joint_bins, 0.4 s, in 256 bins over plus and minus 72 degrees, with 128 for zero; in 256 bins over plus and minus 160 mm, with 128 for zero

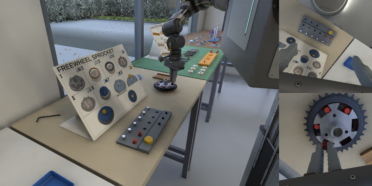R joints 86 70 -123 130 -61 -24 98, 301 -414 942, 0 0 -100, 72 -69 0, 9. L joints 138 6 -87 120 -69 45 -146, 317 17 1345, 0 0 -100, 0 100 0, 110. Torso joints 878. Base. Camera 296 588 1358, 17 -87 -45, -98 -19 0

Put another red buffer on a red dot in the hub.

127 128 128 127 129 128 127 1 128 128 128 128 128 128 128 255 128 128 128 128
